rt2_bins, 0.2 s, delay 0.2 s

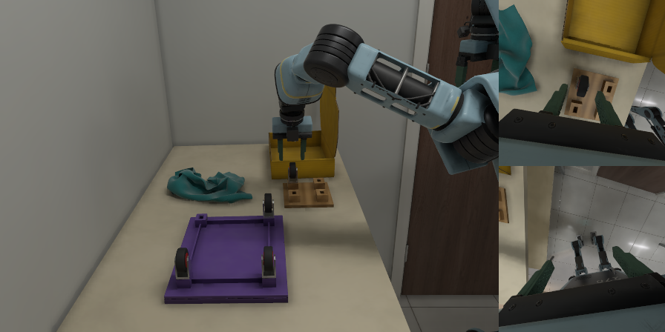R 299 11 319, 0 0 -100, 0 -100 0, 110. L 561 417 119, 20 -10 -98, -43 -90 0, 53. Base. Camera -468 979 581, 85 -35 -39, -40 -92 -5

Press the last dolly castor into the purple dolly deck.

0 128 128 128 128 128 128 0 128 128 128 128 130 128 133 128 128 128
